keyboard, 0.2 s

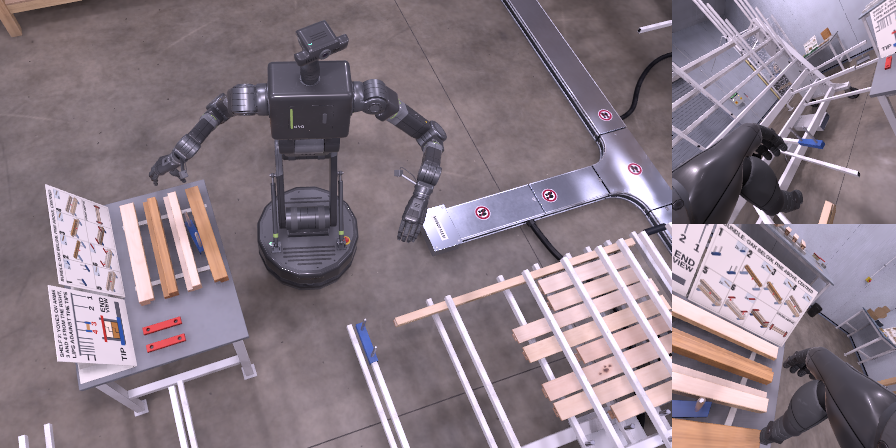R -548 1878 1146, 0 100 0, -99 0 -11, 90, tips 15 -6 125, 21 100 125, 4 99 126, -12 100 122, -27 98 105. L 330 1766 897, -12 94 -32, 35 34 87, 60, tips 15 -9 124, 21 -84 125, 4 -84 125, -12 -85 122, -27 -87 109. Base. Camera 2116, 4 89 46, 100 -5 0

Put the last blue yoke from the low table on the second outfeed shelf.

L> x1 B -3 26 6.1
